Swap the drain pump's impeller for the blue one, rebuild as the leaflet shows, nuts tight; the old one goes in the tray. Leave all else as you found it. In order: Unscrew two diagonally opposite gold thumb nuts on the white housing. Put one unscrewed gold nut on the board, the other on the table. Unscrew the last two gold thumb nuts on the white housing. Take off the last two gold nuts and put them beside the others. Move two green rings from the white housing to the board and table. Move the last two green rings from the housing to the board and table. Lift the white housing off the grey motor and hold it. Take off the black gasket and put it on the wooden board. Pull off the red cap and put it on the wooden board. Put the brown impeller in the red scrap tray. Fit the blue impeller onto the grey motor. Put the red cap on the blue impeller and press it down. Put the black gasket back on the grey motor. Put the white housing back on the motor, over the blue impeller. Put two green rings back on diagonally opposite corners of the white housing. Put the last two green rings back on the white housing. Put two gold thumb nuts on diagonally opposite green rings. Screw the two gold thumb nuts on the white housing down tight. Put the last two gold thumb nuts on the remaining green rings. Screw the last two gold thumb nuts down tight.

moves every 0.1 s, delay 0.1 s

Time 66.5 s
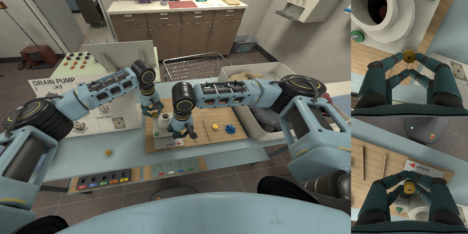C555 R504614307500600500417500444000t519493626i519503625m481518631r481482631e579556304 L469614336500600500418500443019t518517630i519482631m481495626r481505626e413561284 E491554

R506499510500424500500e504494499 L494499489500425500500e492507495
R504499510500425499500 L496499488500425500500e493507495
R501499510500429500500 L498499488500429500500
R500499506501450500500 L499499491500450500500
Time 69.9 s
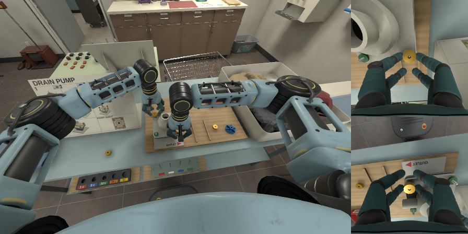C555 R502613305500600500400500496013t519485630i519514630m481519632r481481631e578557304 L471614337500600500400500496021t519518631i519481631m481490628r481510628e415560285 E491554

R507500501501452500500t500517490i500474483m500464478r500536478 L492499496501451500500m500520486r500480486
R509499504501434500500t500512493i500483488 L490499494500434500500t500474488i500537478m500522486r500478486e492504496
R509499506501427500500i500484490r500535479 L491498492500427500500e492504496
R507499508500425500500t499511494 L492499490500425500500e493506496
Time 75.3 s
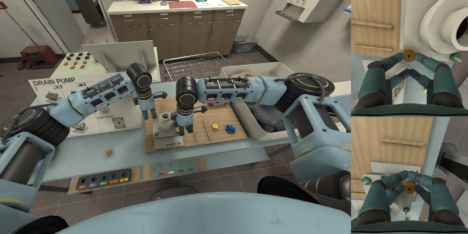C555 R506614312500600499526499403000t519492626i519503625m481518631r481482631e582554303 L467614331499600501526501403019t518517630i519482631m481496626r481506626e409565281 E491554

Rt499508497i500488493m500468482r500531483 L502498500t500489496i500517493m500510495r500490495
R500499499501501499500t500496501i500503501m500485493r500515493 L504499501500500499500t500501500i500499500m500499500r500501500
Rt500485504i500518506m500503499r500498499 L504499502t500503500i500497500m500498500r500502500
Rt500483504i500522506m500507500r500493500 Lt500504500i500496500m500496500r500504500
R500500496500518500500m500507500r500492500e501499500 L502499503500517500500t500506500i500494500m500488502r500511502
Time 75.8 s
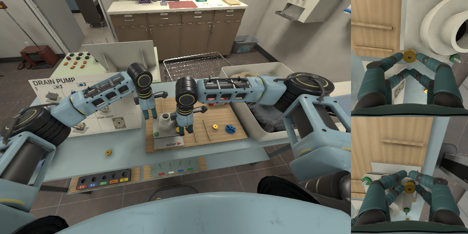C555 R506614312501600500525500403011t519484629i519511628m481520631r481480630e582554303 L468614331500600500526500403025t518521631i519479631m481493626r481508627e409565282 E491554

R500500491500542501500m500506501r500494501e500499500 L500499506500542500500t500506500i500496500m500486503r500513503
R499500488500562501500m500502501r500498501 L501500508500562500500t500504500m500487504r500512503
R497500487500572500500m500501500 L503500509500572500500t501500500m500491503r500509502e507492505
R494499488500574500500m500499500r500501500 L506499509501574499500t500498500m500494502e509491506
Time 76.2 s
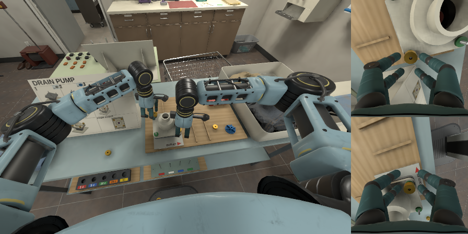C555 R506613309500600500476500403034t519475631i519525631m481526632r481474631e582553303 L468614333500600500477500403035t518527631i519475631m481480630r481520630e410564282 E491554

R492499489500575500500 L507499508501575500500r500503501e510490506
R491499491500575500500 L509499506501575500500r500502501e511493506
R490499493500574501500 L510499504500574500500e512494506
R492500496500557501500 L508500502500557500500e509497504
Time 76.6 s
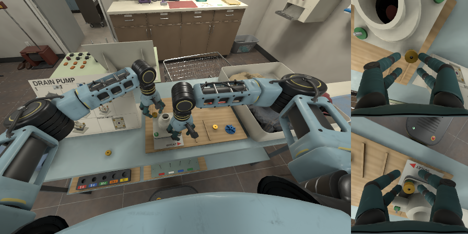C555 R503614306500600500409500457034t519475631i519525631m481525631r481475631e579555304 L470614336501600500410501457033t518525631i519475631m481476631r481525631e413561284 E491554

R495500498500533501500 L505499501500533500500e505497502
hold
hold
hold
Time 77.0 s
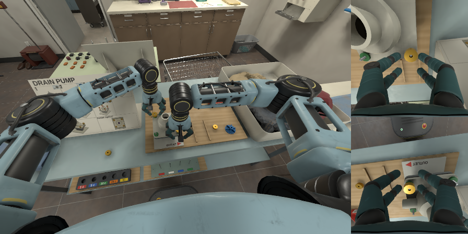C555 R502614305500600500400500496034t519475631i519525631m481525631r481475631e577556304 L472614337501600500400501496033t518525631i519475631m481476631r481525631e416560285 E491554

R500499499t500502501i500498501m500497500r500503500 L499500497501500500500t500498500i500503500m500502500r500498500
Rt500511500i500489500m500487500r500512500 L497500497t500488500i500512500m500512500r500488500
Rt500512500i500488500r500512500 L497500497i500512500r500488500
R500499499t500507500i500493500m500494500r500506500 Lt500496500i500508500m500508500r500491500
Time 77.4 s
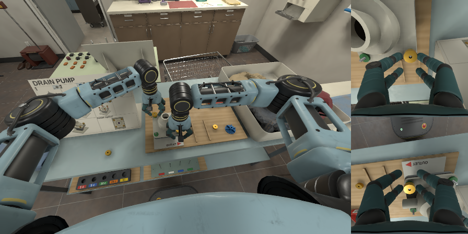C555 R502613305499600500400499496023t519481631i519520631m481520632r481480632e578556304 L471614337500600500400501496023t518520631i519480632m481481631r481520631e415560285 E491554

Rt500502498i500493497m500490496r500510496 Lt500495497i500511495m500507496r500493496
R501500499500496500500t500509494i500482490m500477488r500523488 L499500498500496500500t500486492i500526486m500519489r500481489
R504500500500475500500t500518490i500471482m500465479r500535479 L496500498500475500500t500476487i500537476m500529480r500471480
R507499501500452500500t500517491i500474483m500463477r500536478 L492499497500452500500i500536478m500524484r500476484
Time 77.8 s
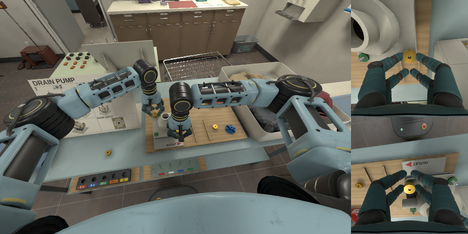C555 R502613305499600500400499493000t519490627i519506626m481519631r481482631e578556304 L471614336501600500400501493020t518518630i519482631m481494626r481506626e414560285 E491554

R509499504500434500500t500511494i500483489 L490499495500434500500t501475489i500538478m500522486r500478486
R509499506500427500500t500511494m500464478 L490499492500427500500i500538477e491505495
R507499508501425500500 L492499490500425500500e491504495
R505499510501424500500 L494499489500425500500
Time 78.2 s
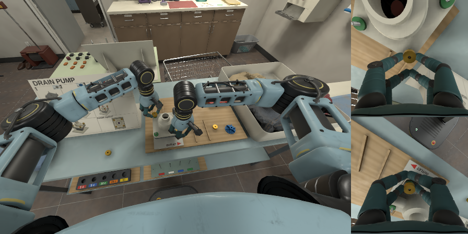C555 R505614307499600499432499427000t519492626i519502624m481518631r481482631e580556303 L468614335500600501432501426019t519518630i519482631m481495626r481505626e412562284 E491554

R503499511501424500500 L496498488500425499500
R500499510500428500500e499495501 L499498488500429499500
R499499507500449500500e496493502 L500499491499450499500
Re498496501 L500499495499474500500
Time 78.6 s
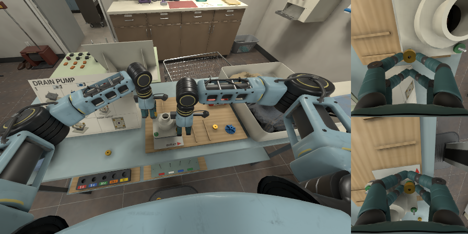C555 R506614311500600499512499401000t519492626i519502624m481518631r481482631e582554303 L467614331500600501512501401019t519518630i519482631m481495626r481505626e409564282 E491554

R499499500501491500500 L500499498500491500500
R499499499
L500499499
hold
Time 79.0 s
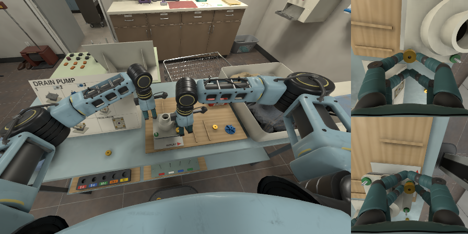C555 R506614312500600500526500403000t519492626i519502624m481518631r481482631e581553303 L467615331500600501526501403019t519518630i519482631m481495626r481505626e409565281 E491554

Lt500480491i500531483m500518489r500482489
Rt500506497i500491494m500472485r500528485 Lt500492497i500513495m500507496r500493496
R498499499t500494502i500507502m500489495r500510495 L499499499t500501500i500499500m500499500r500501500
Rt500485505i500520507m500505500r500495500 Lt500503500i500497500m500497500r500503500
R499500499500503500500t500484504i500522506m500507500r500493500 L499499500500503499500t500504500i500495500m500496500r500504500
R499499496500522500500m500507501r500493501 L499499503500523499500t500506501i500494500m500488503r500511503
R500500492500546500500t500495501 L499499507500547500500i500496500m500486504r500513504
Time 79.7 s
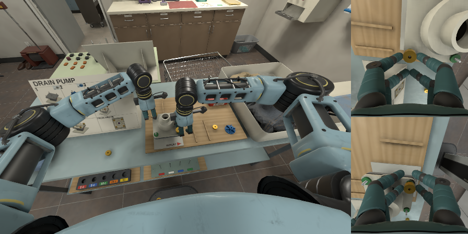C555 R506614312500600500525500403021t519480630i519517630m481522631r481479631e581553303 L467614331500600501525501403026t519521630i519479631m481492626r481508626e409565281 E491554

R499500489500565500500m500502500r500498501 L501500509500565500500t500502500m500487504r500513504
R498500488500573500500e497503501 L503500510500572500500m500491502
R495500488500575500500m500499500r500501500 L505500509500574500500t500499500m500495501r500505501e510492507
R492500490500575500500 L507499508501575500500r500503501e510490507
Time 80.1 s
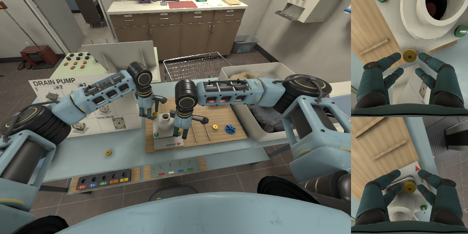C555 R505614309500600500462500408034t519475631i519525631m481526631r481474632e581555303 L467614334501600500462500408034t519525631i519475631m481478630r481522630e410564282 E491554

R490499492500575500500 L509499505501575500500e510491506
R489499494500572500500 L511499503501573500500e511493506
R492499497500552501500 L508499501500553500500m500499500r500501500
R496500498500528501500
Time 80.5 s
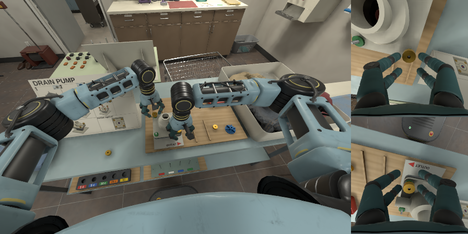C555 R503614306500600500404500472034t519475631i519525631m481525631r481475631e578556304 L470614336501600500404501472033t519525631i519475631m481476631r481524631e414560285 E491554

R499500499
L500500499501502500500
L500500499
R500499499500500500500
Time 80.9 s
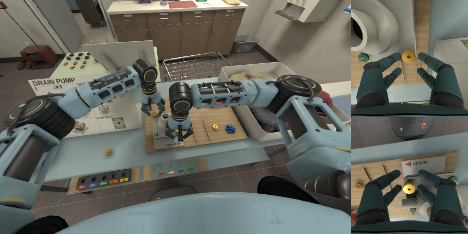C555 R501614306499600500400499496034t519475631i519525631m481525631r481475631e577556304 L471614337501600500400501496033t519525631i519475631m481475631r481525631e415560285 E491554

Rt500505500i500496501m500494500r500505500 Lt500495500i500505500m500504500r500495500
R500499498t500512500i500489501m500487500r500513500 Lt500488500i500512500m500511500r500488500
R500499497t500513500i500489501m500487500r500513500 L501499499t500488500i500512500r500488500
Rt500506500i500489500m500494500r500502500 L501499498t500495500i500499500m500510500r500495500
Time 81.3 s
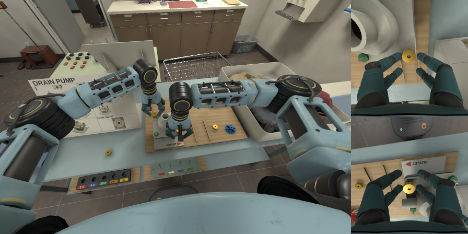C555 R501614306499600500400499496026t519480631i519522631m481520632r481479632e577556304 L471614337501600500400501496025t519520631i519479631m481479631r481521631e414560285 E491554

R500499498t500504500m500499499r500500499 Lt500500499m500504500r500495500
R500499498t500505498i500492497m500487495r500514495 Lt500497499i500502499r500499500
R501499498500497500500t500513493i500482490m500475488r500527488 L500499498500497500500t500487495i500519493m500511495r500486494
R504499499500478500500t500519489i500472482m500464480r500538480 L497499498500477500500t500477490i500533485m500524486r500474485
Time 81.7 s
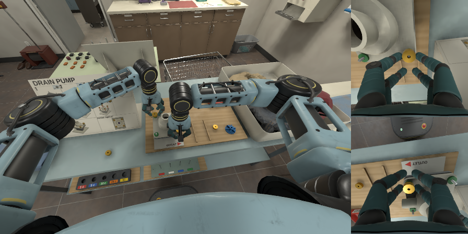C555 R502613305499600500400499496006t519489631i519511631m481518632r481479632e578556304 L471614337501600500400501496024t519519632i519478632m481487631r481513631e415560285 E491554

R507499500500454500500t500518489i500474481m500461476r500541476 L493499497500453500500t500470485i500541476m500533478r500466477
R509499502500435500500i500475482m500460475r500541475 L491499494500435500500m500526482r500473481
R509499505500427500500m500460474 L491498492500427500500r500474482e492504496
R508499507500425500500r500542474 L493498490500425500500
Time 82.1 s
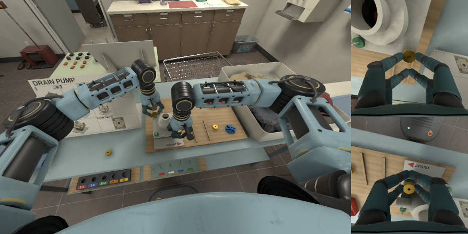C555 R503613306499600500411499455000t519494627i519504627m481516632r481481632e580556304 L469614336500600500411501455019t519517631i519481631m481494627r481504627e413561284 E491554

R506498508501425500500 L495498489500425500500t500472485
R503498509501425500500 L497498488500425500500
R501498510501428500500e499493501 L499499488500428500500
R500498507500447500500 L500499491500447499500
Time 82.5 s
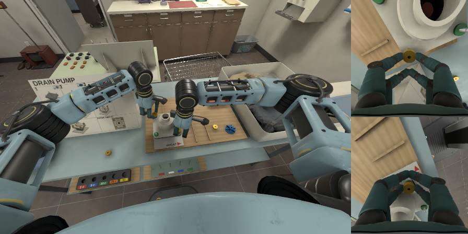C555 R506614309500600499479499402000t519494627i519504627m481516632r481481632e582555303 L467614333500600501479500402019t519517631i519482631m481494627r481504627e410564282 E491554

R499498503500471500500 L500499495500471499500
hold
L500498499
hold
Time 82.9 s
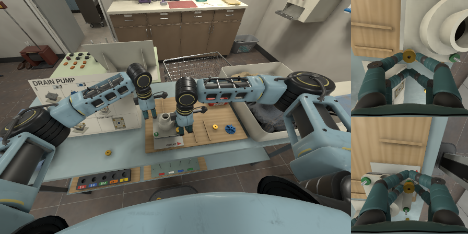C555 R506613312500600499526499403000t519494627i519504627m481516632r481481632e581553303 L467614330500600500526500403019t519517631i519482631m481494627r481504627e409566281 E491554

Rm500461475r500541475 Lt500477489i500533483m500521487r500479486
R499499499t500510494i500483489m500468482r500533482 Lt500491497i500514496m500509496r500491496
R498499500t500495501i500502500m500488494r500514494 L499498500t500501500i500499500m500499500r500501500
Rt500483504i500518504m500506499r500497499 Lt500503500i500497500m500497500r500503500
R498499499501503501500t500482503i500520504m500508499r500494499 L499498501501503501500t500504500i500495500m500496500r500504500
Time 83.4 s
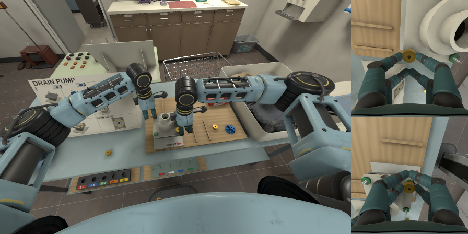C555 R506613312500600499526499403000t519492628i519505627m481518632r481481632e581553303 L467614331500600500526500403023t519519632i519480632m481493628r481506628e409565281 E491554

R499499496501523501500t500486502m500508499r500493499 L499499504501523501500t500508499i500492499m500488501r500514501e502493503
R499499492500546500500i500509501r500495500 L499499507500547501500t500507499i500495499m500486502r500515502e504491504
R499500490500565500500m500502500r500498500 L501499510500565500500t500503500i500499500m500488503r500513503e505489505
R497500489500572500500 L503499510500572500500i500501500m500492502r500508502
